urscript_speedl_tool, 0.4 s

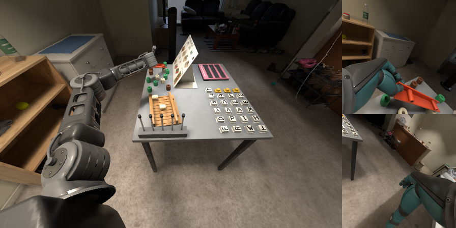R 409 394 -280, 0 100 0, 89 0 45, 96, tips 15 -12 123, 21 106 124, 4 106 125, -13 107 122. L -169 404 856, 25 61 75, 95 -2 -30, 0, tips 14 -39 124, 23 -50 125, 8 -53 125, -10 -43 56. Base. Head 63 49. Camera 556, 0 75 66, 100 0 0

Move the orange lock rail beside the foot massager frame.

speedl(in_tool([0.000, 0.000, 0.000, 0.00, 0.00, 0.00]), a=5) # right
rq_move(0) # right
set_thumb([0.000, 0.000, 0.000]) # right
set_index([0.000, 0.000, 0.000]) # right
set_middle([0.000, 0.000, 0.000]) # right
set_ring([0.000, 0.000, 0.000]) # right
speedl(in_tool([-0.040, -0.017, -0.053, 0.00, -0.01, -0.04]), a=5) # left
rq_move(255) # left
set_thumb([0.004, 0.000, 0.002]) # left
set_index([0.000, 0.000, 0.000]) # left
set_middle([0.000, 0.000, 0.000]) # left
set_ring([0.000, 0.000, 0.000]) # left
set_base([0.000, 0.000, 0.000])
set_head([0.00, 0.00])
